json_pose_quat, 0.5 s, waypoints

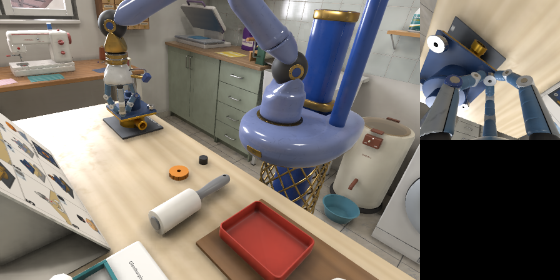R 500 -298 87, 0 0 -100, 99 14 0, 19, tips 0 -17 146, 15 9 146, -15 9 146. Base. Camera 801 448 410, -60 -64 -48, -75 65 6
{"arm": {"position": [0.500, -0.298, 0.087], "rotation": [0.002, -0.657, -0.754, 0.001], "gripper": 0.019, "thumb": [0.000, -0.017, 0.146], "index": [0.015, 0.009, 0.146], "middle": [-0.015, 0.009, 0.146]}, "base": [0.000, 0.000, 0.000]}

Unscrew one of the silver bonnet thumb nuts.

{"arm": {"gripper": 0.031, "thumb": [0.000, -0.024, 0.146], "index": [0.019, 0.012, 0.146], "middle": [-0.020, 0.011, 0.147]}}
